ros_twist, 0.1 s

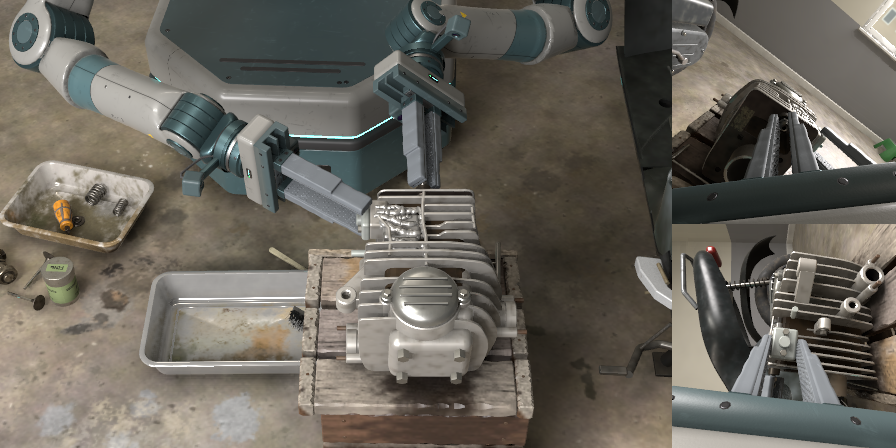R 704 157 417, 48 87 -10, -18 -1 -98, 34. L 654 234 433, 98 7 -18, 18 -71 68, 13. Camera 1623 243 1313, -71 -9 -70, -9 100 -3

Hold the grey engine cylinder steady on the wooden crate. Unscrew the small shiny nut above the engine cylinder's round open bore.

right_twist: {linear: {x: 0.000, y: 0.001, z: 0.000}, angular: {x: 0.00, y: 0.00, z: 0.00}}
right_gripper: {position: 0.024}
left_twist: {linear: {x: 0.000, y: 0.001, z: -0.001}, angular: {x: -0.49, y: -0.09, z: 0.06}}
left_gripper: {position: 0.027}
